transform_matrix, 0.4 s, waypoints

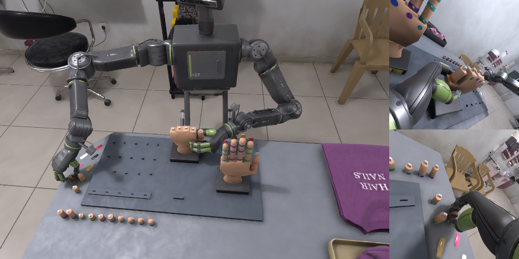R 525 -539 21, 5 -6 -100, 72 -69 8, 13, tips 15 33 124, 24 58 124, 6 63 126, -10 43 56, -22 42 51. L 410 -59 103, -9 -98 -15, -100 9 -1, 22, tips 15 -28 124, 25 -65 125, 6 -65 125, -11 -43 56, -22 -41 51. Base. Camera 1028 -11 871, -66 -4 -75, -2 100 -4
right matrix: 0.695 0.717 0.054 0.525 0.719 -0.692 -0.063 -0.539 -0.008 0.083 -0.997 0.021; gripper: 0.013; thumb: 0.015 0.033 0.124; index: 0.024 0.058 0.124; middle: 0.006 0.063 0.126; ring: -0.010 0.043 0.056; little: -0.022 0.042 0.051
left matrix: -0.024 -0.996 -0.089 0.410 -0.147 0.092 -0.985 -0.059 0.989 -0.010 -0.149 0.103; gripper: 0.022; thumb: 0.015 -0.028 0.124; index: 0.025 -0.065 0.125; middle: 0.006 -0.065 0.125; ring: -0.011 -0.043 0.056; little: -0.022 -0.041 0.051
base: 0.000 0.000 0.000

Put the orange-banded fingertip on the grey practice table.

right matrix: 0.695 0.717 0.054 0.525 0.719 -0.692 -0.063 -0.540 -0.008 0.082 -0.997 0.025; gripper: 0.041; thumb: 0.015 0.019 0.124; index: 0.024 0.074 0.125; middle: 0.007 0.076 0.125; ring: -0.010 0.040 0.061; little: -0.022 0.041 0.054
left matrix: -0.023 -0.996 -0.089 0.410 -0.150 0.092 -0.984 -0.059 0.988 -0.009 -0.152 0.100; gripper: 0.007; thumb: 0.016 -0.058 0.112; index: 0.022 -0.049 0.119; middle: 0.006 -0.051 0.119
